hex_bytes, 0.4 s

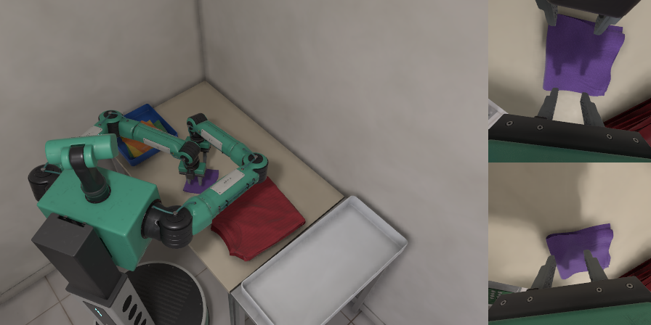R -216 1472 1151, -5 96 -29, 99 0 -16, 50. L -223 1472 1039, 0 100 0, 99 0 -16, 40. Base. Camera 1543, 0 79 61, 100 0 0

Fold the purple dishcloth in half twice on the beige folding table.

8078737FB8008008008C17C78D083B800800800A7E800800800
